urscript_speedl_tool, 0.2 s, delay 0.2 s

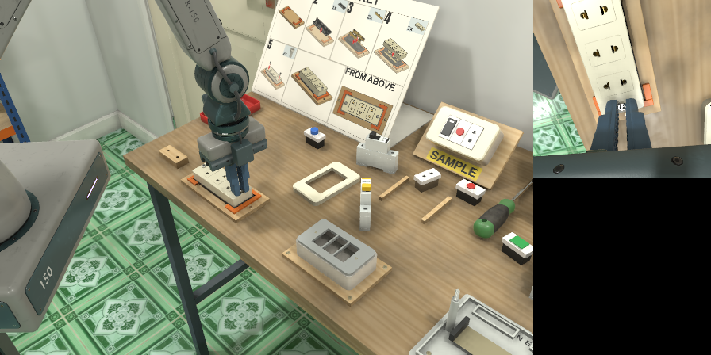R -100 589 741, 1 100 0, 85 -1 53, 8. Camera 636, -5 61 79, 100 9 0

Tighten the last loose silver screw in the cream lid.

speedl(in_tool([0.003, -0.001, 0.000, 0.01, 0.01, 1.49]), a=5)
rq_move(255)
